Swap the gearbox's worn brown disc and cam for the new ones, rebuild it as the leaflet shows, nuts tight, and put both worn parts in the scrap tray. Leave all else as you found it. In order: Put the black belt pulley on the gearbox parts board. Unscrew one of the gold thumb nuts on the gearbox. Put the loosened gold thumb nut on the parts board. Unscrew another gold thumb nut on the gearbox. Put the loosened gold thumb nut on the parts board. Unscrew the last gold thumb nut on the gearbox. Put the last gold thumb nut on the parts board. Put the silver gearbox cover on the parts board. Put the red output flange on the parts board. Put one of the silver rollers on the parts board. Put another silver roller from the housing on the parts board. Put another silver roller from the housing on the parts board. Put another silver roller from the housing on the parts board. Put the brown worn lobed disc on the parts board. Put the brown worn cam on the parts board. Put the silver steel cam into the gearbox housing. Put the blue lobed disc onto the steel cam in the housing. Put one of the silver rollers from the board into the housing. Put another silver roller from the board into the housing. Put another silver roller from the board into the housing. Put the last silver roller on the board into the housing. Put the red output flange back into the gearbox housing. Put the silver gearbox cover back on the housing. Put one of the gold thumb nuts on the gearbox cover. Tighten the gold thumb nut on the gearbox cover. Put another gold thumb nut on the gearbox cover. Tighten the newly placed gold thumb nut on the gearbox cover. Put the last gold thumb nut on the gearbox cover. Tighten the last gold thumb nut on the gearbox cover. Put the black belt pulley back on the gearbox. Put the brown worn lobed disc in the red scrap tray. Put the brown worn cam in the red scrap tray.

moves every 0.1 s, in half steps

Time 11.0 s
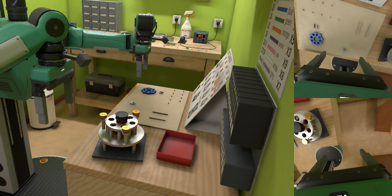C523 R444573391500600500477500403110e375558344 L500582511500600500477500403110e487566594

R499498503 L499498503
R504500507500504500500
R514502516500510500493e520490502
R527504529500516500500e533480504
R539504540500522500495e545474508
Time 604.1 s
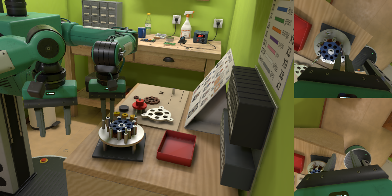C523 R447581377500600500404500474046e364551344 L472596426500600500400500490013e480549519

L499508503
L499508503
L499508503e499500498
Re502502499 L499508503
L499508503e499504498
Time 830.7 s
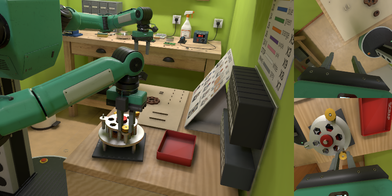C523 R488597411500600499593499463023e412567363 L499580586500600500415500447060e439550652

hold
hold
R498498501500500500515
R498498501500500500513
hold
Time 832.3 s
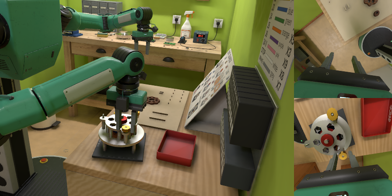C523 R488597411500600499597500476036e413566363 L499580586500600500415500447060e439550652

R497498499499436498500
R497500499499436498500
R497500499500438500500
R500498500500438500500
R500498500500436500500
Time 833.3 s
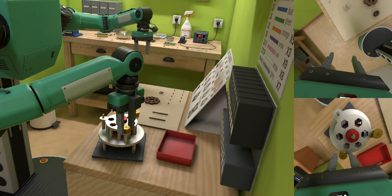C523 R488597411501600499560500580036e412562361 L499580586500600500415500447060e439550652

R498498501500436500500
R498498501500438500500
R498498501500438500500
R497500499502436499500
R497500499501436497500
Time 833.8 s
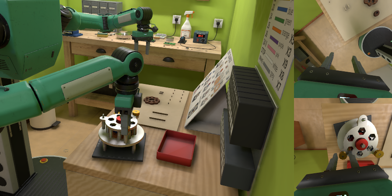C523 R488597411501600501506499600036e411560360 L499580586500600500415500447060e439550652

R497498499499438498500
R498496501500438500500
R498498501500438500500
R498500501500436500500
R497500499500436500500
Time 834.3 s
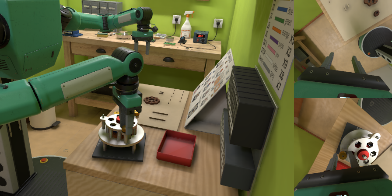C523 R488597412501600501450500587036e411558359 L499580586500600500415500447060e439550652

R497498499500438500500
R497498499500438500500
R498498501500436500500
R498498501499436498500
R497498499499450498500
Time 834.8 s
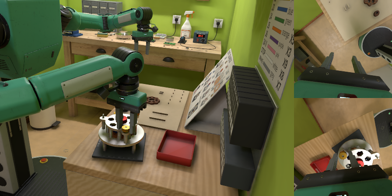C523 R488597412501600501411500546036e411557359 L499580586500600500415500447060e439550652

R497498499500476500500
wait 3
R497498499
hold
hold
R497500499500500500496
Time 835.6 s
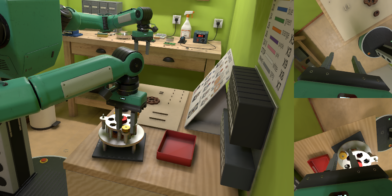C523 R488597411501600501409500541036e411557359 L499580586500600500415500447060e439550652

hold
R497498499500500500496
R497498499500500500496
R498498501500500500496
R498498501500500500496
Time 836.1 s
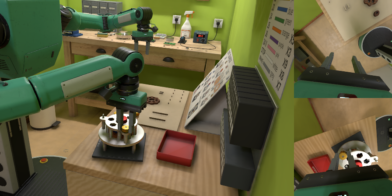C523 R488597411500600501409500541024e411557359 L499580586500600500415500447060e439550652

R498498501500500500496
R497498499500500500496
hold
R497498499502500499496
hold
hold
R497498499500500500505
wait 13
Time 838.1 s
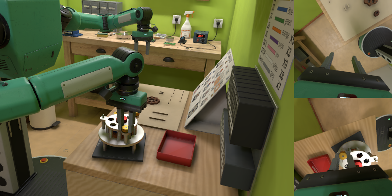C523 R488597411500600502409500541023e411557359 L499580586500600500415500447060e439550652

R497498499500518500500
R497498499500550500500
R497498499500572500500
R497498499500580500500
R497498499500582500500
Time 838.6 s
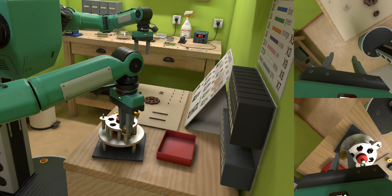C523 R488597411501600501436500577023e411558359 L499580586500600500415500447060e439550652

R497498499500582500500
R497498499500582500500
R497498499500582500500
R497498499500582500500
R498498501500582500500
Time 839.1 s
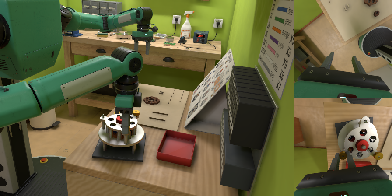C523 R488597411502600500513500599023e411560360 L499580586500600500415500447060e439550652

R498498501500582500500
R498498501500580500500
R497498499500580500500
R497498499502582499500
R497498499502582499500
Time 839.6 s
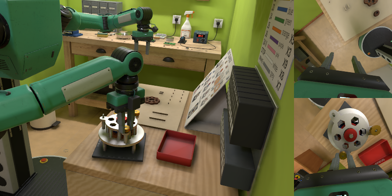C523 R488597411501600499577500564024e412563361 L499580586500600500415500447060e439550652

R498498501502582499500
R498498501500582500500
R498498501502582499500
R498498501502582499500
R498498501500580500500
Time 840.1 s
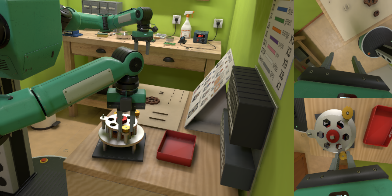C523 R488597411501600499600499494024e412566363 L499580585500600500415500447060e439550652

R498498501500580500500
R498498501500564500500
R498498501500532500500
hold
hold
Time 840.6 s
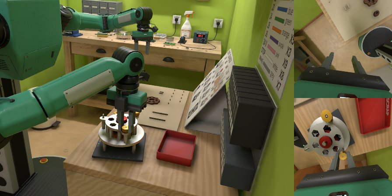C523 R488597411500600499591499459023e413568364 L499580585500600500415500447060e439550652

R498498501500500500514e502510506
hold
hold
hold
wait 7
R497500499500500500496
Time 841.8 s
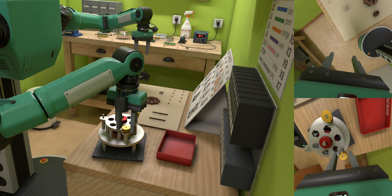C523 R488597411500600499591499459037e413569364 L499580586500600500415500447060e439549652

hold
R497498499500500500496
hold
R497498499502500499496
hold
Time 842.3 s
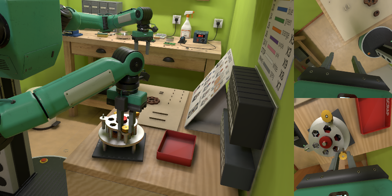C523 R488597411500600499591500459025e413569364 L499580586500600500415500447060e439549652

R497498499500500500496
hold
R498498501500500500496
hold
R498498501500500500496
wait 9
R497498499
hold
hold
hold
hold
hold
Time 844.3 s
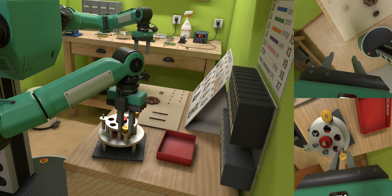C523 R488597411500600499591500459024e413569364 L499580586500600500415500447060e439549652

R497498499500500500514
hold
hold
hold
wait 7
R498498501500486500500
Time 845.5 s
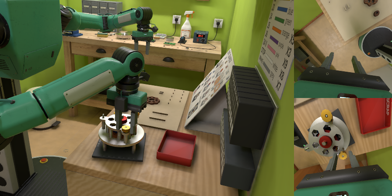C523 R488597411500600499592500460038e413569364 L499580586500600500415500447060e439549652

R498498501500462500500
R497498499500444500500
R497500499500436500500
R497500499500436500500
R498498501500438500500
